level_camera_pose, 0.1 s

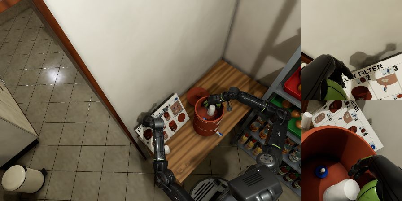R 265 1364 648, 1 100 0, -99 1 16, 56, tips 14 11 124, 24 82 125, 6 82 125, -9 40 61, -21 39 56. L -151 1276 518, 12 99 7, 80 -5 -60, 30, tips 15 -16 124, 15 -77 125, 7 -44 74, -10 -40 66, -21 -39 59. Base. Camera 1645, -11 88 47, 99 13 0
R566841412501600500401501516056t500500500i500500500m500500500r500500500l500500500 L462819379512599507580495440030t500500500i500500500m500500500r500500500l500500500 B500500500

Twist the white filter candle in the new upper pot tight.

R566841412500600500403500474055t500501500i500501500r500500501l500500501 L462819380512599507580495440029r500499499l499500500
